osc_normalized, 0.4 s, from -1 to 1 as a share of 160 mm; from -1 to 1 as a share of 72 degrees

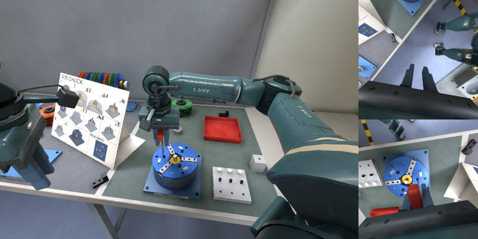R 449 -248 154, 3 -3 -100, 64 77 0, 17. L 399 31 260, 0 0 -100, -96 27 0, 22. Base. Head -37 34. Camera 100 -53 512, 66 -50 -57, -60 -80 0

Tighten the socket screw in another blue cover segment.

[-0.002, -0.015, -0.002, 0.001, 0.000, 0.686, 0.99, 0.000, 0.000, 0.000, 0.000, 0.000, 0.000, 0.60, 0.000, 0.000, 0.000, 0.000, 0.000]
